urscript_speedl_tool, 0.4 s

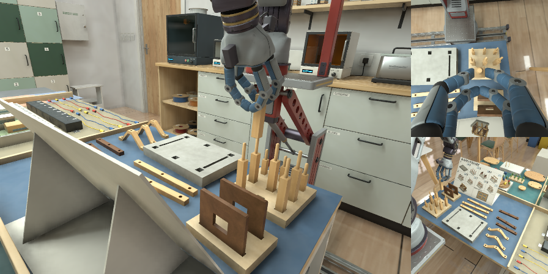R 105 105 478, 31 90 31, 72 0 -70, 12, tips 18 -13 146, 18 15 146, -18 5 143, -18 -5 143. Base. Camera 356, 1 36 93, 100 -3 0

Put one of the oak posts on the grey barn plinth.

speedl(in_tool([-0.015, -0.196, 0.000, 0.00, 0.00, 0.00]), a=5)
rq_move(255)
set_thumb([0.000, 0.000, 0.000])
set_index([0.000, 0.000, 0.000])
set_middle([0.000, 0.000, 0.000])
set_ring([0.000, 0.000, 0.000])
set_base([0.000, 0.000, 0.000])
